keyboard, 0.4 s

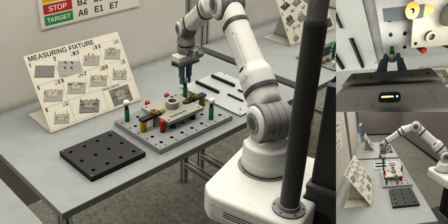R 66 849 1818, 0 100 0, -75 0 -66, 23. Camera 949, 0 48 88, 100 0 0

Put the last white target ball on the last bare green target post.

> z14
